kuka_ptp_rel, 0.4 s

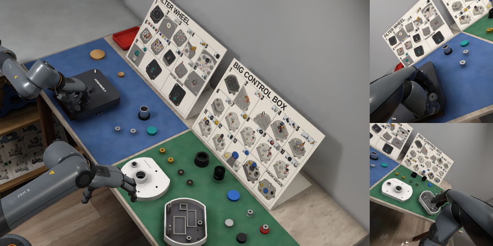R joints 74 121 -60 120 -78 60 -156, 465 -317 1073, 0 0 -100, 100 0 0, 96, tips 17 -13 122, 29 106 123, 6 107 125, -18 107 121. L joints 35 62 -42 141 35 -106 92, 481 182 928, 0 0 -100, -91 -42 0, 25, tips 17 -27 124, 25 -68 125, 6 -67 125, -13 -40 66. Torso joints 579. Base. Camera 291 -1117 2180, 30 64 -71, 93 -35 8

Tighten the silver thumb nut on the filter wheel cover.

L: PTP_REL {A1 0.06, A2 -0.02, A3 -0.05, A4 -0.03, A5 0.01, A6 -0.02, A7 0.02}
L: GRIP(0.0)
L: SET_thumb({thumb_x 0.9, thumb_y -8.4, thumb_z -2.7})
L: SET_index({index_x 0.3, index_y 7.6, index_z -1.3})
L: SET_middle({middle_x 0.0, middle_y 6.3, middle_z -1.8})
L: SET_ring({ring_x 0.2, ring_y -1.0, ring_z -1.1})
